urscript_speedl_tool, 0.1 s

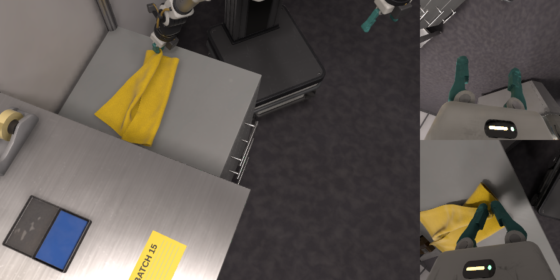R -173 1037 742, -33 94 10, 64 15 75, 4. L 436 822 665, 0 100 0, 92 0 39, 72. Camera 1207, -1 93 38, 100 1 0

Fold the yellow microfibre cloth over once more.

speedl(in_tool([-0.011, 0.003, 0.003, 0.09, -0.04, -0.12]), a=5) # right
rq_move(148) # right
speedl(in_tool([0.000, 0.000, 0.000, 0.00, 0.00, 0.00]), a=5) # left
rq_move(0) # left
